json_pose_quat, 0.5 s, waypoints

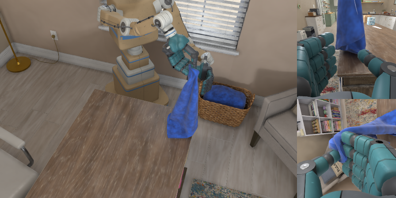R 848 -71 1205, 63 25 -74, -60 -45 -66, 0, tips 0 -26 177, 43 0 182, 14 0 182, -14 0 182, -43 0 182. L 759 86 928, 68 -73 -1, -73 -68 0, 51, tips 0 40 180, 43 -37 184, 14 -37 184, -14 -37 184, -43 -37 184. Camera 1728 -751 2145, -61 31 -73, 45 89 0
{"right": {"position": [0.848, -0.071, 1.205], "rotation": [0.280, -0.819, 0.445, -0.230], "gripper": 0.000, "thumb": [0.000, -0.026, 0.177], "index": [0.043, 0.000, 0.182], "middle": [0.014, 0.000, 0.182], "ring": [-0.014, 0.000, 0.182], "little": [-0.043, 0.000, 0.182]}, "left": {"position": [0.759, 0.086, 0.928], "rotation": [0.283, 0.651, -0.282, 0.646], "gripper": 0.051, "thumb": [0.000, 0.040, 0.180], "index": [0.043, -0.037, 0.184], "middle": [0.014, -0.037, 0.184], "ring": [-0.014, -0.037, 0.184], "little": [-0.043, -0.037, 0.184]}}

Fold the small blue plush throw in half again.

{"right": {"position": [0.835, -0.098, 1.235], "rotation": [0.247, -0.863, 0.354, -0.262], "thumb": [0.000, -0.010, 0.172], "index": [0.043, -0.007, 0.179], "middle": [0.014, -0.006, 0.179], "ring": [-0.014, -0.007, 0.179], "little": [-0.043, -0.007, 0.179]}, "left": {"position": [0.751, 0.083, 0.936], "gripper": 0.052, "index": [0.043, -0.036, 0.184], "middle": [0.014, -0.036, 0.184], "ring": [-0.014, -0.036, 0.184], "little": [-0.043, -0.038, 0.184]}}
